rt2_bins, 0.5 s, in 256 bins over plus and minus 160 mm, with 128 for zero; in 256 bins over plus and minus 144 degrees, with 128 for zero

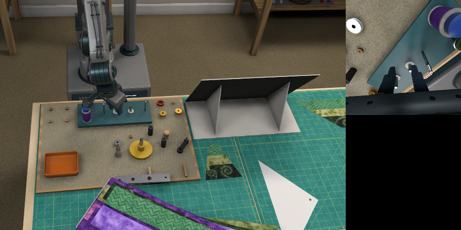R 392 53 72, -18 20 -96, -74 -67 0, 30. Base. Camera 1443 -17 1223, -65 18 -74, 16 98 9

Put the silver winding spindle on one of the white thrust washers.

0 233 128 146 120 121 127 186 128 128 128
